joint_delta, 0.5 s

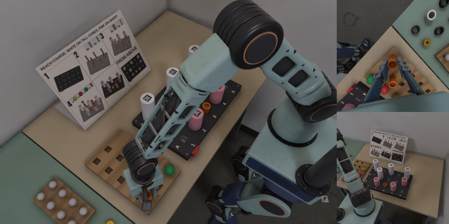R joints -49 40 9 107 -11 34 95, 294 401 78, 0 1 -100, 49 87 1, 30. Torso joints 400. Camera 84 574 929, 33 -46 -82, -80 -59 0

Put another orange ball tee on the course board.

R563354522546537600431470
